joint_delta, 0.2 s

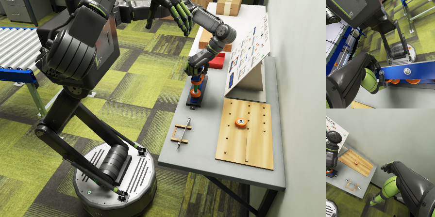R joints 125 36 -69 102 -87 110 -114, 405 -135 1282, 0 0 -100, 100 0 0, 96, tips 15 -12 123, 21 106 124, 4 106 125, -13 107 122, -28 104 102. L joints 90 27 -95 71 127 -99 -110, 458 127 943, -1 -1 -100, 90 43 -1, 10, tips 17 -29 106, 18 -65 107, 6 -44 74, -10 -40 66, -21 -39 60. Torso joints 401. Base. Camera 595 -816 1599, -22 71 -67, 96 27 -3

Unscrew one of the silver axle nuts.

R503498501495501502498500 L541421432470463399260499t499499500i500500500m500500501r500500499l500500500 T497 B500500500
